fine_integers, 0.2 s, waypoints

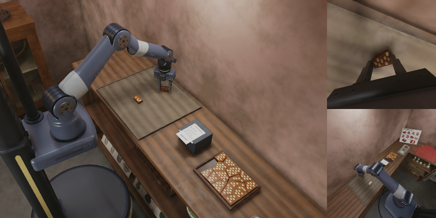R 635 113 30, 0 -1 -100, 66 -75 1, 50. Base. Camera -22 -1029 1130, 36 63 -69, 87 -49 0
63487,11310,3019,29290,11140,-79,4955,0,0,0

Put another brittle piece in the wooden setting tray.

63476,11344,3718,29290,11143,-76,4492,0,3,0
